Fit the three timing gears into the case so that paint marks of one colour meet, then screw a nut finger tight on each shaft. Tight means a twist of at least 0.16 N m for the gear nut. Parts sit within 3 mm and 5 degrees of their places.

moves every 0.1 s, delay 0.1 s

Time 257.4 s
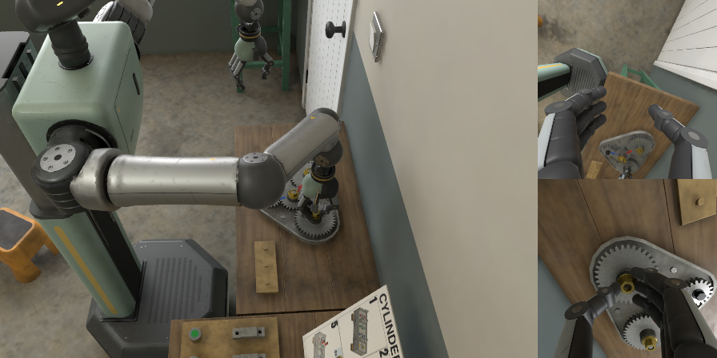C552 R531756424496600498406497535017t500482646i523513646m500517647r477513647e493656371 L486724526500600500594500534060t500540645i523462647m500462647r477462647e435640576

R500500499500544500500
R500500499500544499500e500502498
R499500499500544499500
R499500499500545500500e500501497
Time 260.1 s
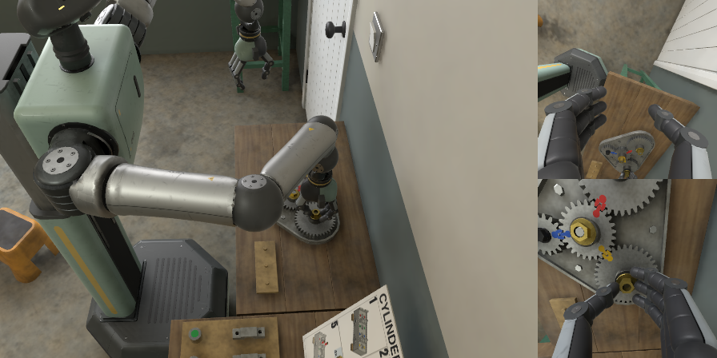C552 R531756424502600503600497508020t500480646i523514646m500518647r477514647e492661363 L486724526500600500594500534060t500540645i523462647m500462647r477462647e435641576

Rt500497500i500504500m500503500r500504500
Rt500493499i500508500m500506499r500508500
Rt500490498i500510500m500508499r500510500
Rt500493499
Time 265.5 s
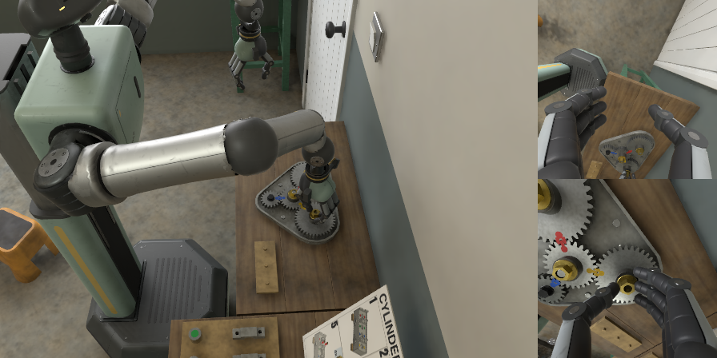C552 R530756424505600496583494445018t500482645i523516647m500517647r477515647e490640377 L486724526500600500594500534060t500540645i523462647m500462647r477462647e435641575

Rt500505498i500497499m500496499r500497499
Rt500511495i500495498m500493497r500494498
Rt500515493i500493497m500491496r500493497
Rt500513495
Rt500513495i500496499m500488496r500496498
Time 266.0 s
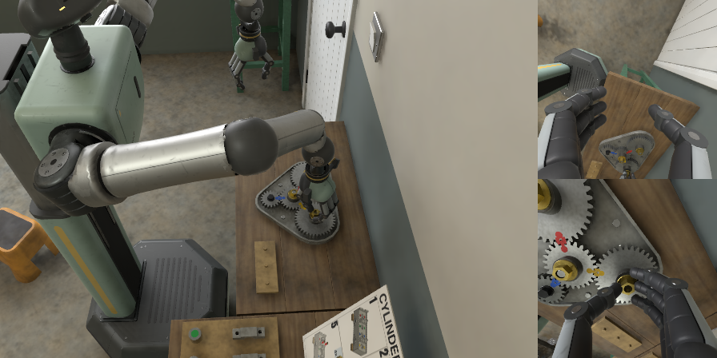C552 R530756425505600496583494445015t500485644i523510644m500518647r477509645e490640377 L486724526500600500594500534060t500540645i523462647m500462647r477462647e435641576

R500499498500501500500t500512496
R500499498501507500500m500487496r500498500
R500499498501514500500i500499500
R500500498500524500500t500512495i500499500m500486495
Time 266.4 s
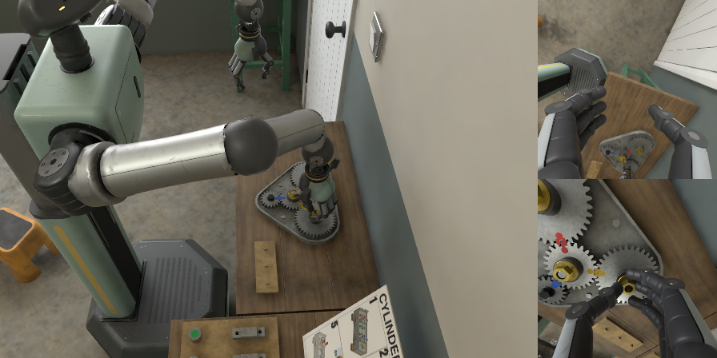C552 R530756425505600496579494440015t500485644i523508644m500518647r477506644e491641376 L486724526500600500594500534060t500540645i523462647m500462647r477462647e435641575

R500500498500534500500m500485495r500499500
R500500498500542500500t500511496m500486496
R500499498500548500500t500510496
R500499498500551500500t500509497i500501501m500487496r500501501
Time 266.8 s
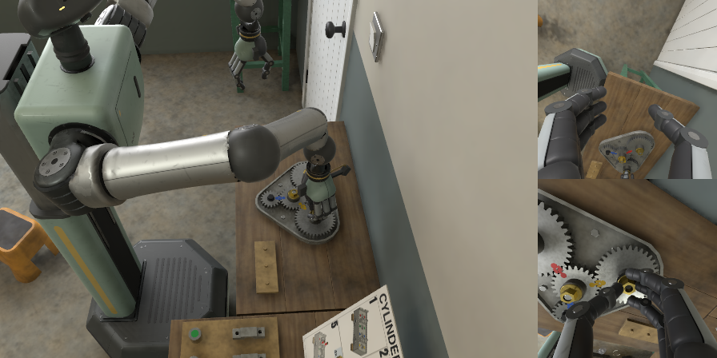C552 R531756425502600494537494407015t500485644i523507644m500518647r477505644e492646376 L486724526500600500594500534060t500540645i523462647m500462647r477462647e435641575

R500500498500551500500t500508497m500489496r500502501
R499500499500551500500t500506498i500502501m500490497
R498500499500551500500t500505498i500502501m500491497r500502501
R498500499500551500500t500504499i500503501r500503501
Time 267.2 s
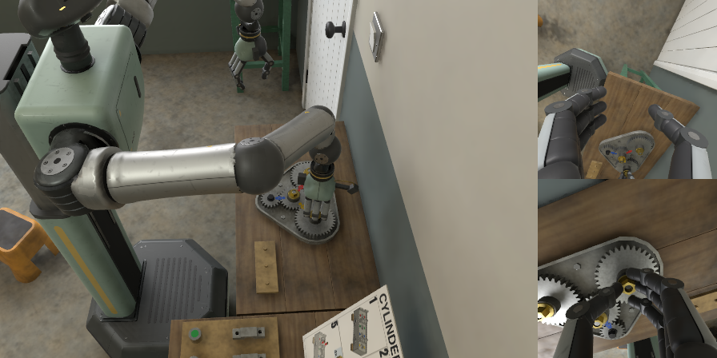C552 R531756425497600494462493408015t500485644i523508645m500518648r477507645e493653374 L486724526500600500594500534060t500540645i523462647m500462647r477462647e435641575

R498500498500550500500t500503499m500492498e501509497
R498500499500551499500t500503499e501504497
R498500499500550499500m500492497e500502496
R498500499500551500500i500501500e500504495
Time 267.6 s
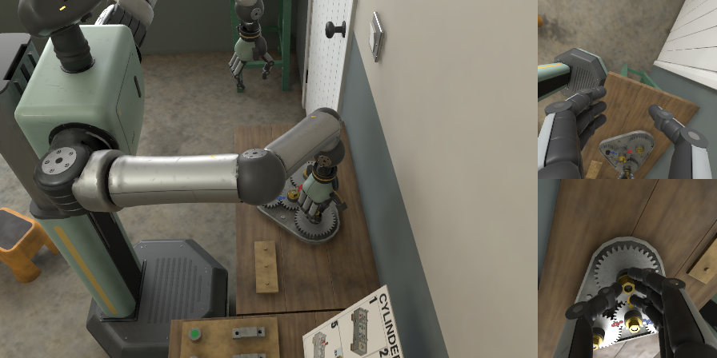C552 R531756424494600497408494460016t500484645i523510646m500517648r477509645e493655371 L486724526500600500594500534060t500540645i523462647m500462647r477462647e435640576

R499500499500551500500
R499500500501550500500t500506498m500492497e500505493
R499500499501550500500t500507498i500499500m500491497r500499500
R499500499500551500500t500509497i500498499m500490497r500498499e499506492
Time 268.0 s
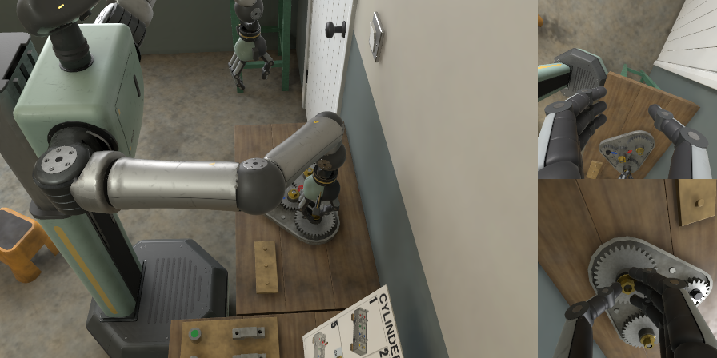C552 R531756424494600502406494535016t500484645i523511646m500517647r477509645e493658367 L486724526500600500594500534060t500540645i523462647m500462647r477462647e435640576

R499500499500552500500e499502493
R499500500500551499500
R499500500500551499500e499501495
R499500500500550500500t500507497m500492497
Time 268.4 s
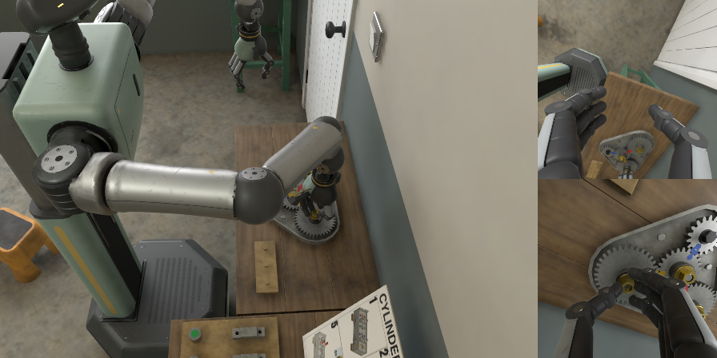C552 R531756424497600505458494590014t500484645i523510645m500516647r477508645e492659363 L486724526500600500594500534060t500540645i523462647m500462647r477462647e435640576

R499500500500551500500m500492498r500500501e499505496
R499500500500551500500e500500498
R499500500500551500500
R499500500500550499500m500491497e500499502
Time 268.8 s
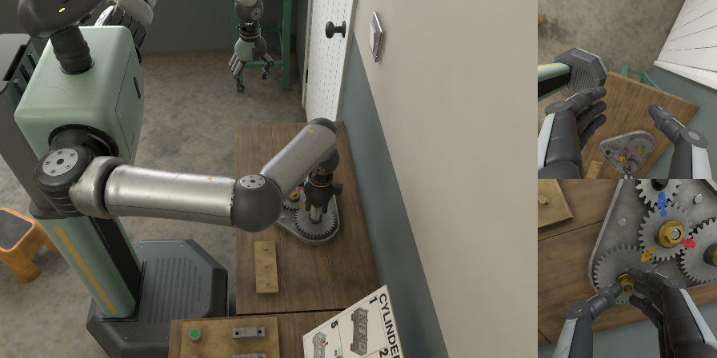C552 R531756424502600505532494594015t500484645i523509645m500516647r477508645e492660361 L486724526500600500594500534060t500540645i523462647m500462647r477462647e435640576

R499500500500551499500m500492498e500499503
R499500500500550500500e501497506
R499500500500550500500
R500500500500544500500e502504507
